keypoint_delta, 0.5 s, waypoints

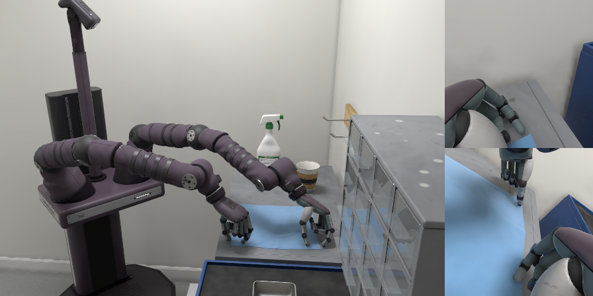R 30 711 1100, 2 100 -1, 92 -3 -39, 17, tips 15 18 139, 15 66 140, 6 35 80, -9 32 70, -22 32 62. L 279 710 1071, -6 87 -50, -99 -1 11, 17, tips 15 -18 140, 15 -66 140, 7 -35 80, -9 -32 70, -22 -32 62. Camera 726, -1 34 94, 100 2 0

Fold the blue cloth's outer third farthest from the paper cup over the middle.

R501505500503500498494500501t500500500i500500501m500500499r500500500l500499500 L499505497504500499495500500t500500500i499500501m500500500r500500500l500500500
